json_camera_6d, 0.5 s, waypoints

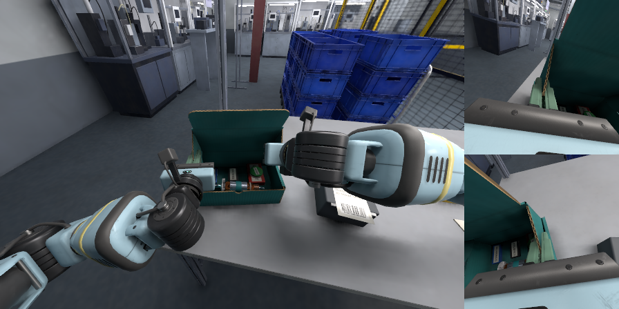R 129 -2 441, 0 -3 100, 100 4 0, 2. L -101 1 435, -5 -53 84, 100 -5 3, 3. Base. Head 0 41. Camera 432, 0 -75 -66
{"right": {"position": [0.129, -0.002, 0.441], "rotation": [0.043, -0.999, -0.026, 0.999, 0.043, 0.004], "gripper": 0.002}, "left": {"position": [-0.101, 0.001, 0.435], "rotation": [-0.027, -0.845, -0.535, 0.998, -0.049, 0.028], "gripper": 0.003}, "base": [0.000, 0.000, 0.000], "head": [0.000, 0.722]}

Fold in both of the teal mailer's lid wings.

{"right": {"position": [0.130, 0.003, 0.444], "rotation": [0.043, -0.999, 0.013, 0.999, 0.043, -0.009], "gripper": 0.000}, "left": {"position": [-0.102, 0.015, 0.442], "rotation": [-0.034, -0.854, -0.520, 0.998, -0.055, 0.024], "gripper": 0.000}, "base": [0.000, 0.000, 0.000], "head": [0.000, 0.722]}
